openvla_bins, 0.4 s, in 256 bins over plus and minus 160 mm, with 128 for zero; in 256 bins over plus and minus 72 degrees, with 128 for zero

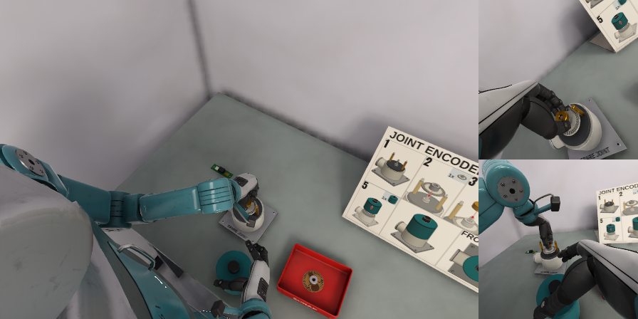R -10 251 767, -53 -4 85, 67 -63 39, 96, tips 15 -13 123, 24 106 124, 7 106 125. L 22 116 882, 6 58 81, -45 75 -50, 18, tips 17 -29 124, 24 -62 125, 6 -63 125. Base. Camera 893, -7 -58 -81

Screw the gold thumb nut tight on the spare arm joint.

128 128 128 128 128 128 255 128 128 128 128 128 128 128 128 128 127 128 127 130 136 139 9 127 130 129 128 127 128 128 127 128 128 128 128
